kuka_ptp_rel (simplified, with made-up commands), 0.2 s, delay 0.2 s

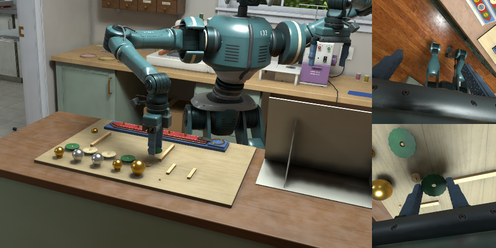R joints 101 68 -116 94 -87 73 -34, 452 -409 61, 1 0 -100, -85 53 -1, 46. L joints -33 133 59 113 129 -90 56, 364 204 322, 0 0 -100, 0 -100 0, 110. Torso joints 381. Base. Camera 1588 -613 581, -90 24 -35, 23 97 6

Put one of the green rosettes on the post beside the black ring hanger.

R: PTP_REL {A1 0.28, A2 2.57, A3 0.52, A4 10.33, A5 -2.63, A6 1.59, A7 8.66}
R: GRIP(36.2)
